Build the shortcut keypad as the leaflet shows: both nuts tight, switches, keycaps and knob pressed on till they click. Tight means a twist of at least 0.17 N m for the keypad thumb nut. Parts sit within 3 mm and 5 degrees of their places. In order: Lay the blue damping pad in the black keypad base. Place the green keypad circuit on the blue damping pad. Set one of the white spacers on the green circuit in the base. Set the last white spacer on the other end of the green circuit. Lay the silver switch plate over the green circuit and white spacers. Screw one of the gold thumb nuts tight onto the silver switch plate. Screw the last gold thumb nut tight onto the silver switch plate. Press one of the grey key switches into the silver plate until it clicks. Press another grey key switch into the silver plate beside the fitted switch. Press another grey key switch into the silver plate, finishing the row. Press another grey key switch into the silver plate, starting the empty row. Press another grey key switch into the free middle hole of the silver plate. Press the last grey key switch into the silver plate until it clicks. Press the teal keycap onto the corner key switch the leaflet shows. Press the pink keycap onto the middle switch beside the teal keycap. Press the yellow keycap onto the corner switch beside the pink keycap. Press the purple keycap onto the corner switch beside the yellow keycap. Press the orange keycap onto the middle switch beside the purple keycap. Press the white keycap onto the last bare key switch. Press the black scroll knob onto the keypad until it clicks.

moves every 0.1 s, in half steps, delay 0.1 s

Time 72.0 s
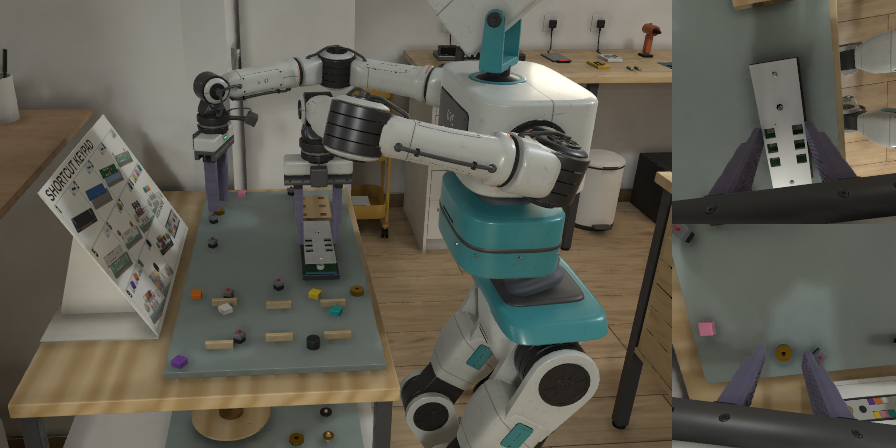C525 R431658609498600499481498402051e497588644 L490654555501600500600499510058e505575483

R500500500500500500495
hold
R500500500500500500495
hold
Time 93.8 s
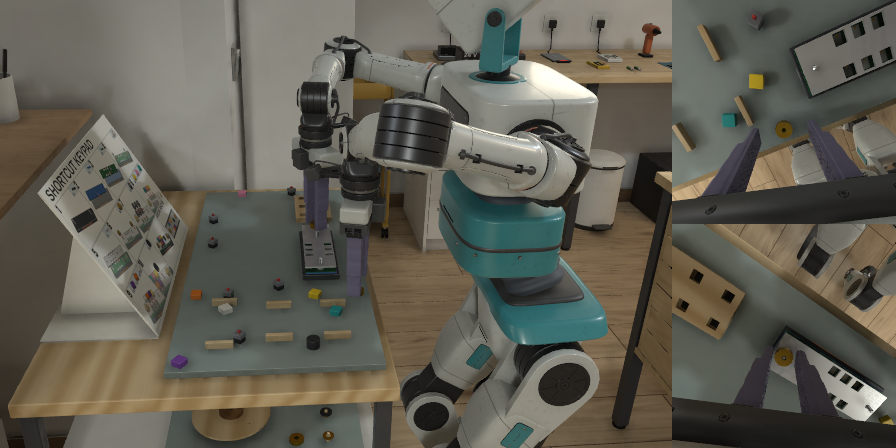C525 R487654575501600497558497418031e500584649 L508658521501600501516499599066e520568450

R500500500500432500500
hold
hold
hold
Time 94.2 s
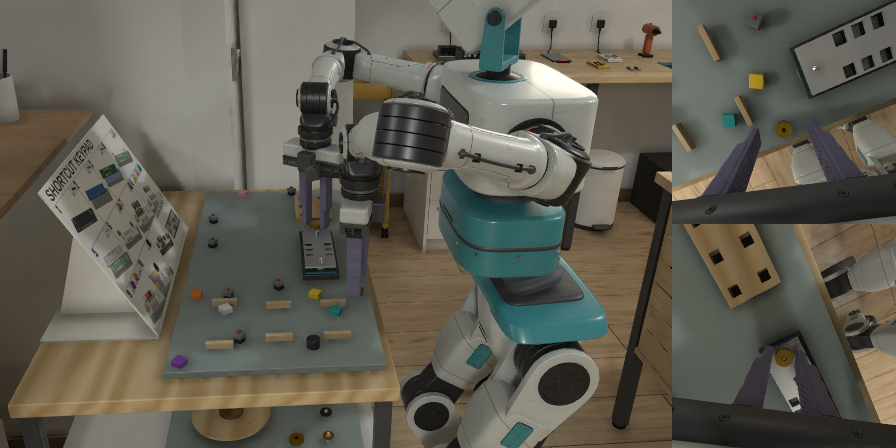C525 R486654575502600498586498449031e500585649 L508658521501600501516499599066e520568450

R500500500500500500495
hold
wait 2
R500500500500500500495
hold
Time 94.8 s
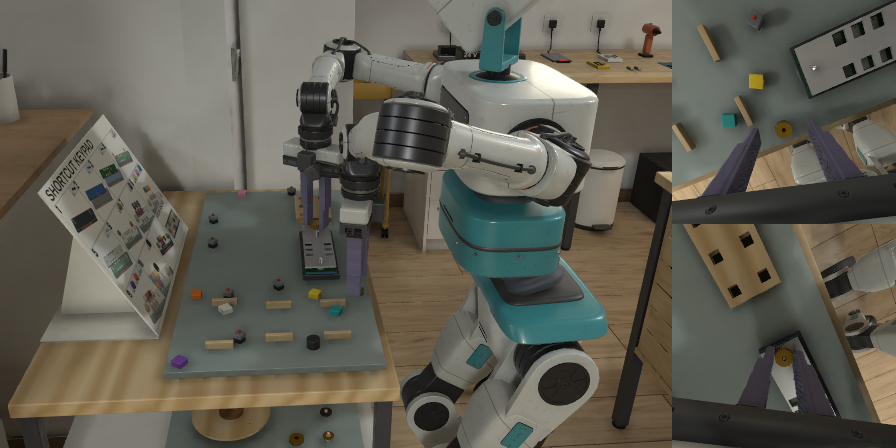C525 R486654575502600498586498449026e500585649 L508658521501600501516499599066e520567450

R500500500500500500495
hold
R500500500500506500495
R500500500500514500500
R500500500500542500500e502490499
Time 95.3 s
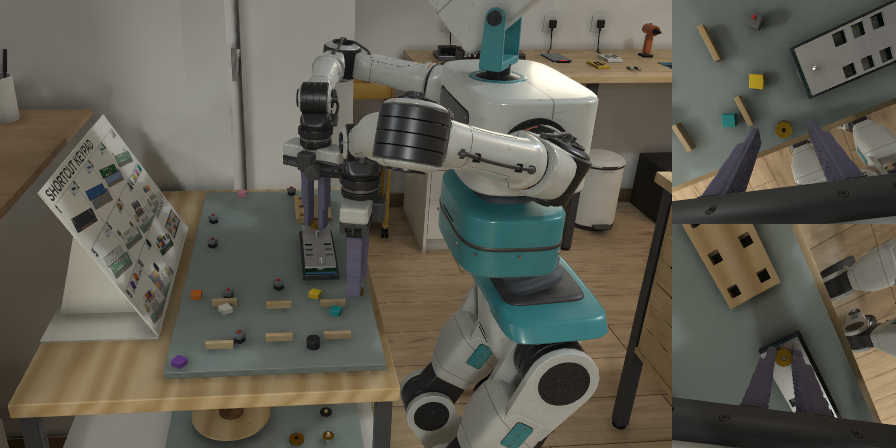C525 R486654575502600498585498447022e500585649 L508658521501600501516499599066e520567450

R500500500500584500500
R500500500500608500500
R500500500500616500500
R498500501500618500500e501490497
